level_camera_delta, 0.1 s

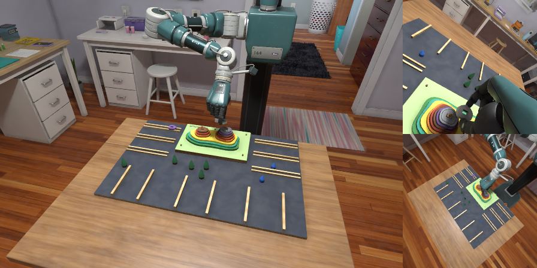R 77 530 796, 2 100 0, -32 1 -95, 11, tips 15 28 124, 16 64 126, 7 44 65, -10 42 59, -21 41 53. Camera 667, 0 60 80, 100 0 0

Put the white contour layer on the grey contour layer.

R515505502500500500489t500506498i501494498m500500500r500499500l500500500
